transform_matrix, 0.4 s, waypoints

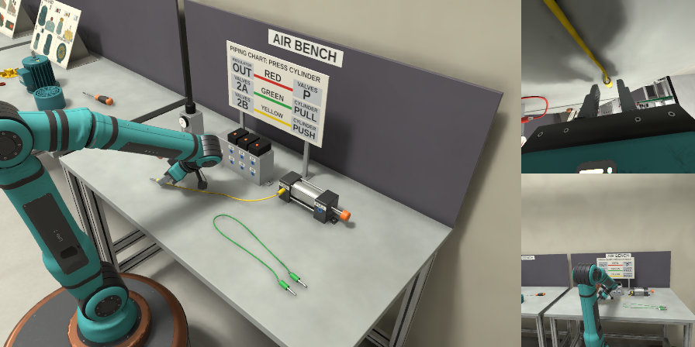R 368 150 25, -42 61 -67, -82 -57 1, 32. Camera -26 -980 893, 46 66 -59, 83 -56 1
matrix: 0.375 -0.824 -0.425 0.368 -0.552 -0.566 0.612 0.150 -0.745 0.005 -0.667 0.025; gripper: 0.032

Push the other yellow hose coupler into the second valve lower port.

matrix: 0.375 -0.825 -0.423 0.363 -0.552 -0.566 0.612 0.157 -0.744 0.004 -0.668 0.016
